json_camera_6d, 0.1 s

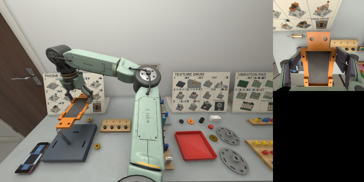R -309 51 529, -1 81 59, 100 0 1, 98. Base. Head 0 36. Camera 557, 0 -81 -59
{"arm": {"position": [-0.309, 0.051, 0.529], "rotation": [-0.011, -0.592, 0.806, 1.000, -0.002, 0.013], "gripper": 0.098}, "base": [0.000, 0.000, 0.000], "head": [0.001, 0.628]}

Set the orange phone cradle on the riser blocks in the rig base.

{"arm": {"position": [-0.247, 0.043, 0.553], "rotation": [-0.010, -0.587, 0.809, 1.000, -0.006, 0.008], "gripper": 0.088}, "base": [0.000, 0.000, 0.000], "head": [0.002, 0.629]}
